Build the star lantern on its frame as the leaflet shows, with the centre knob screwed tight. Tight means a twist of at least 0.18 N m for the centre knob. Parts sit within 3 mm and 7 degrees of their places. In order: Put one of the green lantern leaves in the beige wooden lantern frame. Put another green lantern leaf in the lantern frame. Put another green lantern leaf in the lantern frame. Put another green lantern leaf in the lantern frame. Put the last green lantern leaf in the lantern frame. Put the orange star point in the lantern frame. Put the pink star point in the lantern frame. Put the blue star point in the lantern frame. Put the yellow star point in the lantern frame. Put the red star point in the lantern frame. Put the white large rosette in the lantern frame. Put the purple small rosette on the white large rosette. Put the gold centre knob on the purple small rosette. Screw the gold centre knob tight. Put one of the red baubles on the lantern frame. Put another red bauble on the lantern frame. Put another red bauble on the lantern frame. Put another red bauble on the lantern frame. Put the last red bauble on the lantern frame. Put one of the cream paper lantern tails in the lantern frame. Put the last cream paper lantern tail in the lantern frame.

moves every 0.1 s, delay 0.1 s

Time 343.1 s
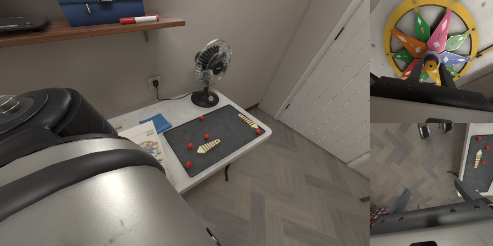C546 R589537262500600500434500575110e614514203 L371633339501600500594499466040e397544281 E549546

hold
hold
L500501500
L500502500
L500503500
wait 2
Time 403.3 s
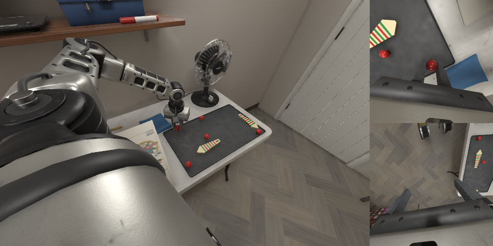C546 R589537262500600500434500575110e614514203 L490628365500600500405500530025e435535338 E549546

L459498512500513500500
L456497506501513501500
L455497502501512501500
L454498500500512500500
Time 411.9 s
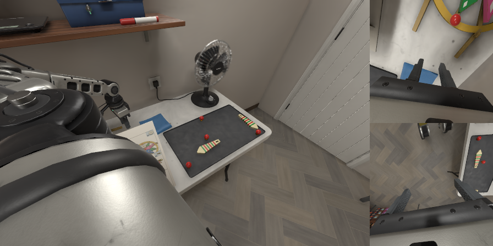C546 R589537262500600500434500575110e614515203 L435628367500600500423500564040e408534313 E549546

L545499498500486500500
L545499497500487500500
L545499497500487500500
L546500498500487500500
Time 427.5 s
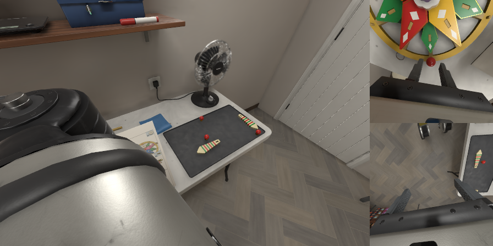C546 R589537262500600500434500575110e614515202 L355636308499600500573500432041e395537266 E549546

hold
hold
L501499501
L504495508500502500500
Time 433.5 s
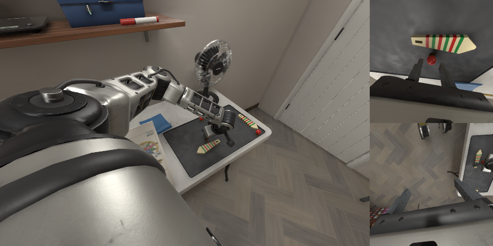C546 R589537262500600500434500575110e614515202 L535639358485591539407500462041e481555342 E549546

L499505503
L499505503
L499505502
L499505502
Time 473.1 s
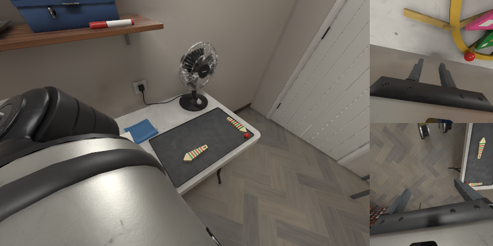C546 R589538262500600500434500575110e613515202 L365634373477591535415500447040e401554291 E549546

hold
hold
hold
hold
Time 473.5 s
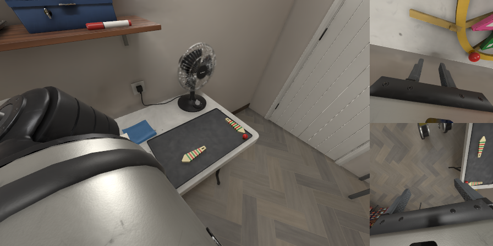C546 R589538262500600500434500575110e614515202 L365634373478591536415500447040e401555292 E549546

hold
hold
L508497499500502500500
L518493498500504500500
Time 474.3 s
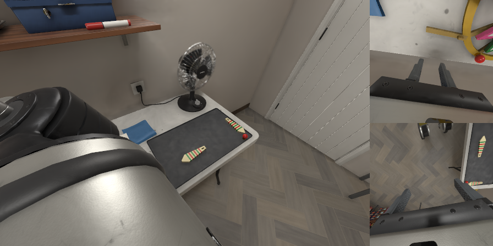C546 R589538262500600500434500575110e614515202 L384628371483591538409500459040e398548285 E549546

L545492499500509500500
L545493500499509500500e499497498
L545495500499509499500
L545497500499509499500
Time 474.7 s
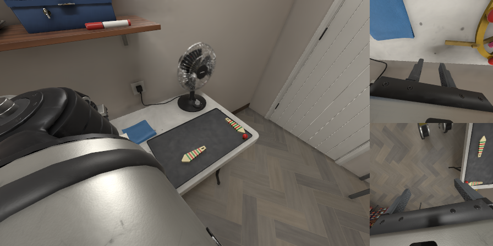C546 R589538262500600500434500575110e614515202 L402625371488591539405500470040e397546284 E549546

L545498500499509500500
L545498501499509500500
L545499502499509499500e503502513
L544500502499508499500e504504514
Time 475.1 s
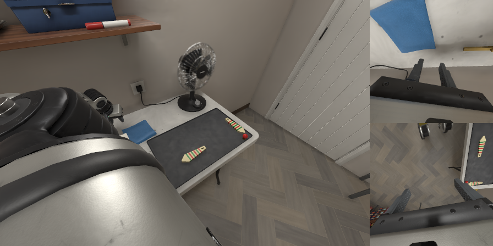C546 R589538262500600500434500575110e614515202 L424624371494592539401500484040e398545289 E549546

L544499503499509500500e506503518
L545499503499509500500
L545498503500508499500
L543498502500509499500
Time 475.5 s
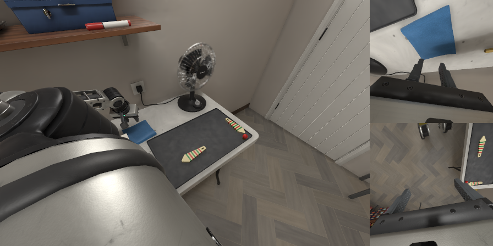C546 R589538262500600500434500575110e614515202 L441624372498592539400500496040e401546298 E549546

L542499502500509500500
L542501501500509500500e514484534
L543500500500509500500e518476538
L543500498499508500500e522477538
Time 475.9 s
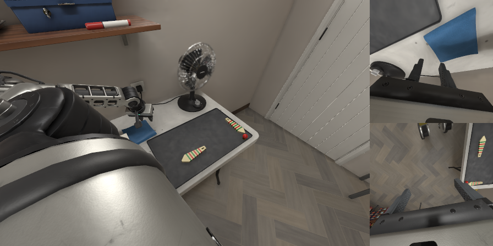C546 R589538262500600500434500575110e614515202 L459624373503592539400500509040e407540312 E549546

L543500497499508500500e524482535
L543502496499509500500e525489531
L543501496500509500500
L543501496500509499500
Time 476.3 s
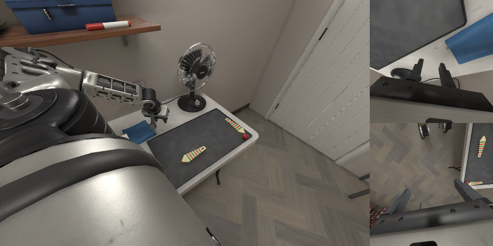C546 R589539262500600500434500575110e614515202 L478625371508592537402500522040e419535326 E549546

L543501496499509500500e527502522
L544501496499509500500e529503522
L546501497499509500500e532502520
L546501497499508500500e534502519
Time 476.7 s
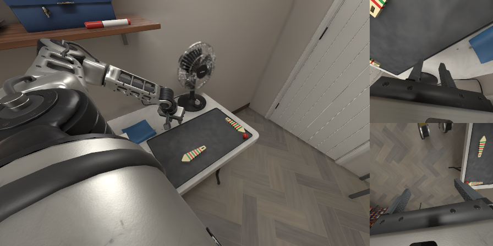C546 R589537262500600500434500575110e614515202 L498624370513593535406500535040e432535336 E549546

L545503497500508500500e536502518
L545503496500509500500
L545502495500509500500
L544502495499509500500
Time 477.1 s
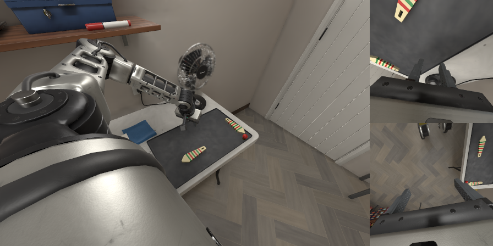C546 R589538262500600500434500575110e614515202 L520627367517593532412500548040e448537343 E549546

L542501495499510500500
L542500494500510500500
L542500493500511500500e536500505
L543501494499511501500
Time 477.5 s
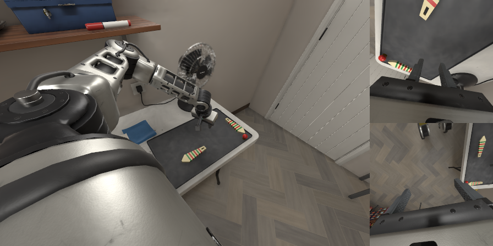C546 R589538262500600500434500575110e614515202 L539627365522594528421500562040e463537346 E549546

L545501495499511500500
L545503495500510500500
L544505495500510500500
L544505494500509500500
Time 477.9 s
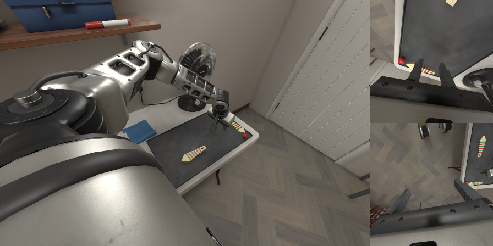C546 R589538262500600500434500575110e614515202 L558628363525594524432500573040e480540345 E549546

L544506493500508500500
L544507494500507500500
L542510496e540512483
L539512498500502500500e540514480
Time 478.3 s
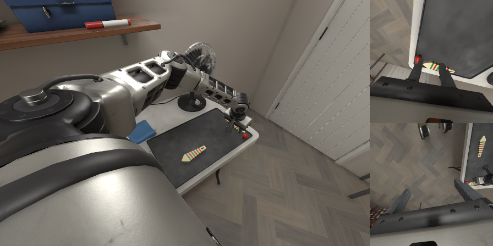C546 R589538262500600500434500575110e614515202 L575632360526594521438500578040e498545339 E549546

L530514499
L519515499
L509509500
L502503500
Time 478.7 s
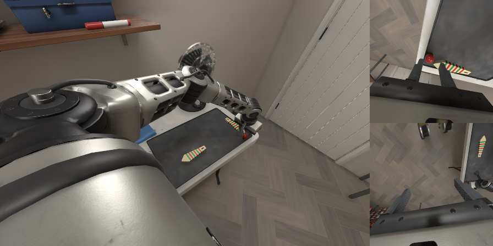C546 R589538262500600500434500575110e614515202 L585637360526594521438500579040e508551332 E549546

hold
hold
L500500500
hold
L501501500
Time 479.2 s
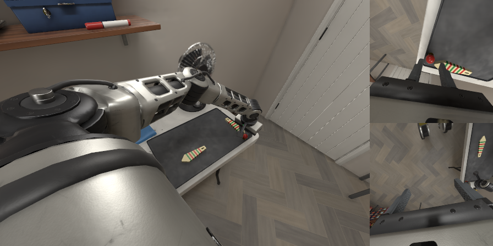C546 R589538262500600500434500575110e614515202 L585637360527594521438500579040e508551332 E549546

L502503500
L502505500
L502506500
L502506500
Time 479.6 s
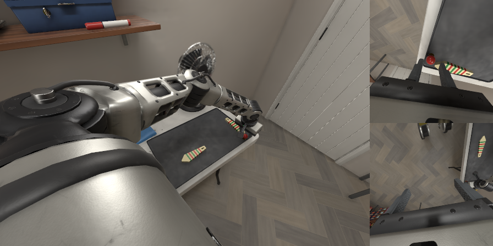C546 R589538262500600500434500575110e614515202 L585639360527594521438500579040e509553331 E549546

L502506500
L502506501
L502505502
L502505502
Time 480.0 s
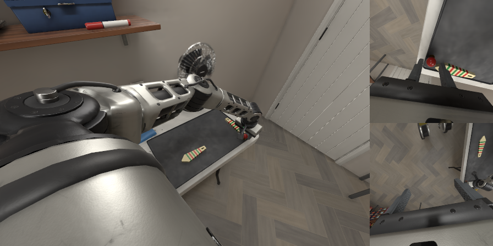C546 R589538262500600500434500575110e614515202 L586641360527594521438500579040e511555329 E549546

L501505501
L501505500
L502505501
L502505501
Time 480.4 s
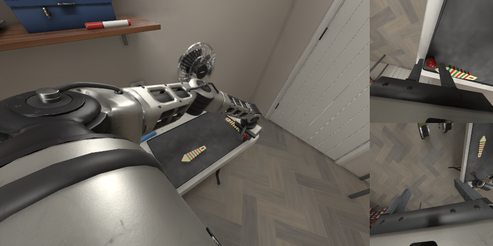C546 R589538262500600500434500575110e614515202 L587644361527594521438500579040e513558327 E549546

L502505501
L501505501
L501504501
L500503502
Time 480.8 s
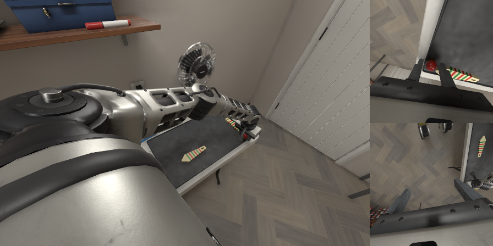C546 R589538262500600500434500575110e614515202 L587646361527594521438500579040e514560324 E549546

hold
hold
hold
L501500500
L502500499500500500460
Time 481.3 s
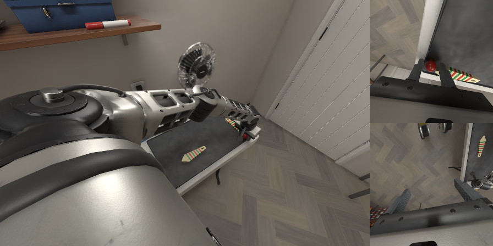C546 R589538262500600500434500575110e614515202 L588646361527594521438500579040e515560324 E549546

hold
hold
hold
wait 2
L500490501
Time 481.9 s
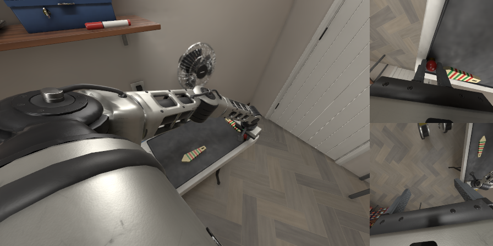C546 R589538262500600500434500575110e614515202 L588646361527594521438500579025e515560323 E549546

L499478502
L493467502500501500500
L484463501500502500500e473467530
L470472503499504500500e463469530
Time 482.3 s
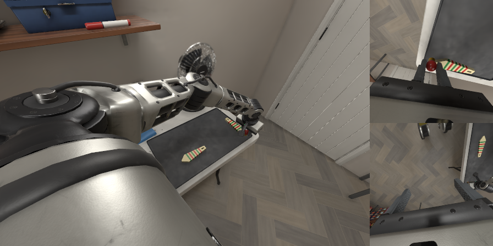C546 R589538262500600500434500575110e614515202 L583632362528594521440500580025e507550333 E549546

L457486504499506500500
L450493505499507500500
L448494506499508500500
L449496507500508500500
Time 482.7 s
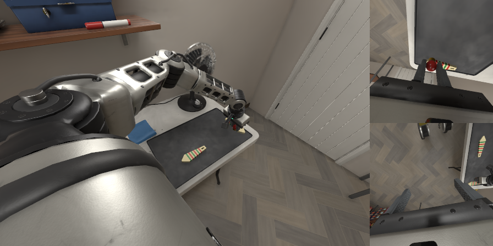C546 R589538262500600500434500575110e614515202 L562628364530594517449500586025e486542344 E549546

L450497507500507500500
L449498506500507501500e454490504
L448499505500508501500
L449499503499508500500
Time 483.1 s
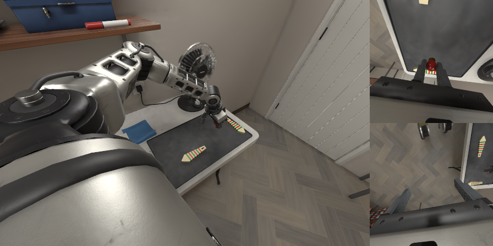C546 R589538262500600500434500575110e614515202 L539627367531594514459500591025e464538346 E549546

L449499502499507500500
L450501503500507500500
L450502503500507500500
L450501501500507500500
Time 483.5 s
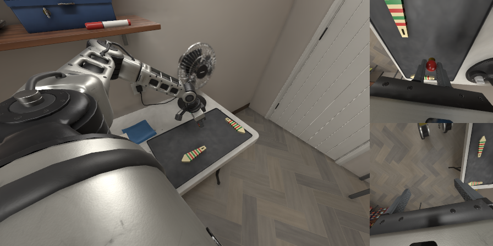C546 R589538262500600500434500575110e614515202 L520627368533594511468500595025e444537341 E549546

L451499499500507501500
L451497497500507501500
L450496496500507500500
L450498495500507500500
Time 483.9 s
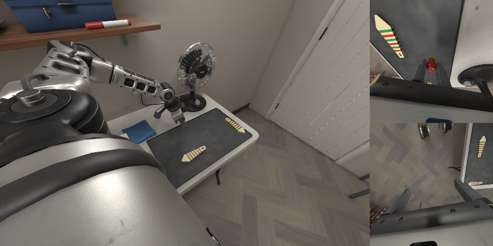C546 R589538262500600500434500575110e614515202 L498626367534594508478500598025e427535333 E549546

L450500495500507500500
L451500495500508500500
L450499495500508501500e475497474
L450498495500507501500e476499473
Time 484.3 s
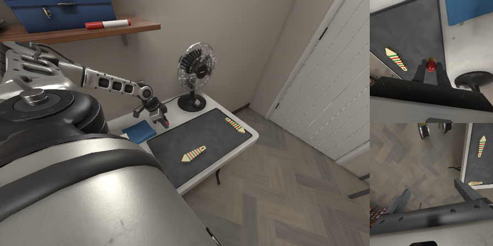C546 R589538262500600500434500575110e614515202 L476626364534594504489500599025e414533321 E549546

Re500500501 L450498494499507500500e478500472
L450498493499508500500
L450498492500508500500
L450499491501508500500
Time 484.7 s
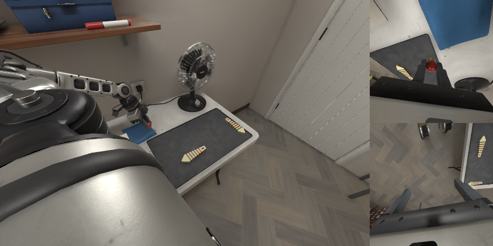C546 R589538262500600500434500575110e614515203 L451625361534594499502500600025e405533310 E549546

L450499490500508500500
L450499487500508500500
L451498484500508500500e489503474
L454498479500507500500e490503473
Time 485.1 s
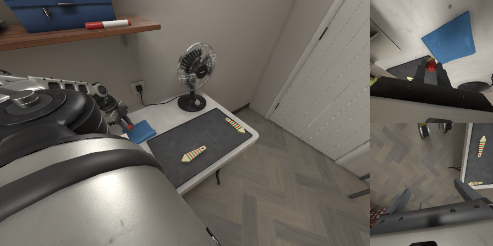C546 R589537262500600500434500575110e614515203 L430624355534594496513500599025e400533299 E549546

L458499474500507500500
L460500469500507501500
L461501467500507501500
L462502465500507500500
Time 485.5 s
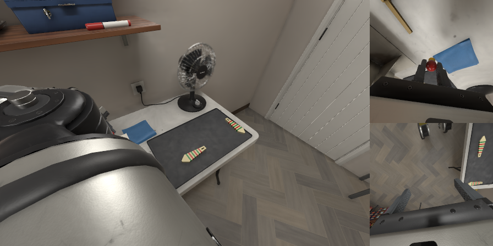C546 R589538262500600500434500575110e614515202 L412624341533594492524500597025e396534286 E549546

L464503464500507500500
L465503464500507500500
L465502463499508500500
L468503461499508500500
